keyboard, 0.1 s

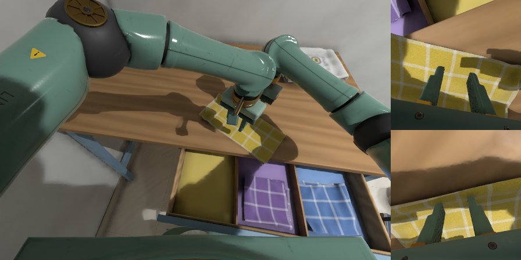R 202 449 379, -10 99 -11, 75 0 -67, 36. L 131 423 298, 4 100 4, -75 0 67, 36. Base. Head 0 57. Camera 1274, 0 84 54, 100 0 0

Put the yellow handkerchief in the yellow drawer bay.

R> f5 L> a1 f2
